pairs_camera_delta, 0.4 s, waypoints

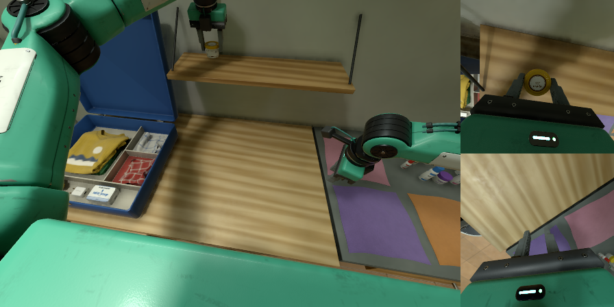R 322 63 530, 3 47 88, 51 -76 39, 30. L -65 -384 611, 4 41 91, 99 12 -9, 54. Base. Head 9 52. Camera 647, 0 -62 -79

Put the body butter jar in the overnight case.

R: position x=-1 y=+0 z=-1 | L: position x=-58 y=+108 z=-81 rotation rx=-0.3 ry=+0.0 rz=+0.0 grip=-3 | base forward=+0 left=+0 turn_left=+0.0 | head pan=-0.2 tilt=+0.0
